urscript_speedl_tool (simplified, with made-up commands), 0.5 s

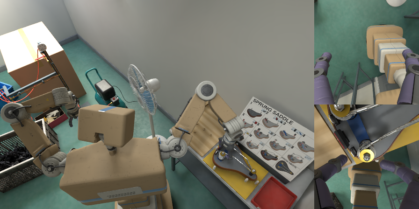R 322 1058 484, 0 100 -1, 23 -1 -97, 56, tips 0 -43 144, 0 30 132. L -519 939 643, 0 100 0, 99 0 13, 126, tips 0 75 146, 0 -74 147. Base. Camera 1203, -5 77 63, 100 7 0

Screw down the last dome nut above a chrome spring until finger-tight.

right: speedl(in_tool([0.001, 0.001, 0.008, 0.01, 0.00, 0.02]), a=5)
right: rq_move(197)
right: set_thumb([0.000, 0.030, -0.023])
right: set_index([0.000, -0.016, 0.001])
left: speedl(in_tool([0.000, 0.000, 0.000, 0.00, 0.00, 0.00]), a=5)
left: rq_move(0)
left: set_thumb([0.000, 0.000, 0.000])
left: set_index([0.000, 0.000, 0.000])
set_base([0.000, 0.000, 0.000])
